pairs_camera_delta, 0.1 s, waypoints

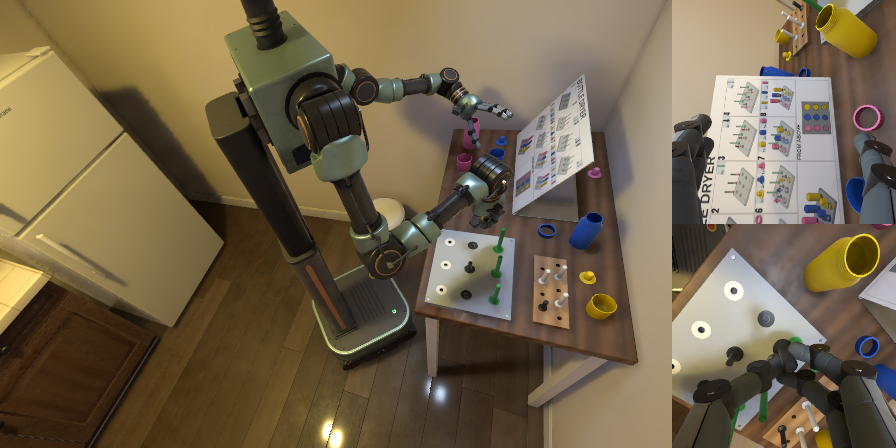R 438 -5 954, 33 49 81, 83 -56 -1, 0, tips 0 -8 144, 12 12 146, -12 -1 143. L 521 -313 1099, 57 79 -21, -25 42 87, 126, tips 0 75 145, 12 -74 147, -12 -74 147. Base. Camera 994, -23 -60 -77

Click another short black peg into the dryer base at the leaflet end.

R: position x=-8 y=+24 z=+38 rotation rx=+0.4 ry=-0.3 rz=+0.1 thumb thumb_x=+0 thumb_y=+15 thumb_z=-7 index index_x=+0 index_y=-20 index_z=-9 middle middle_x=+0 middle_y=-6 middle_z=-3 | L: position x=+1 y=+0 z=+0 | base forward=+0 left=+0 turn_left=+0.0
